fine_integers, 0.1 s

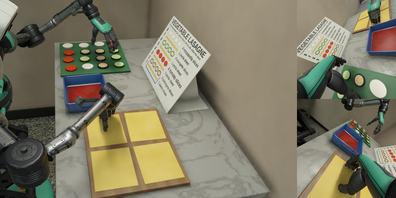R 472 -159 31, 0 0 -100, 4 100 0, 60, tips 15 9 124, 21 84 126, 4 84 125, -12 85 122, -27 84 111. L 554 293 126, 0 0 -100, -66 75 0, 96, tips 15 12 123, 21 -106 124, 4 -106 125, -13 -107 122, -28 -104 102. Base. Camera 317 -1045 771, 28 77 -57, 95 -30 6
47206,-15900,3138,671,31374,64,5991,1538,931,12429,2092,8425,12556,417,8419,12517,-1240,8494,12168,-2662,8358,11068,55405,29285,12597,-11085,29388,5,9600,1511,1199,12309,2107,-10567,12423,401,-10621,12529,-1251,-10689,12155,-2811,-10439,10220,0,0,0

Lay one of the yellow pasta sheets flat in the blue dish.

47192,-15910,2785,678,31377,42,6005,1539,938,12433,2093,8474,12553,407,8432,12535,-1243,8475,12167,-2749,8648,10921,55419,29283,12585,-11086,29390,8,9600,1511,1199,12309,2107,-10567,12423,401,-10621,12529,-1251,-10689,12155,-2811,-10439,10220,4,-10,0
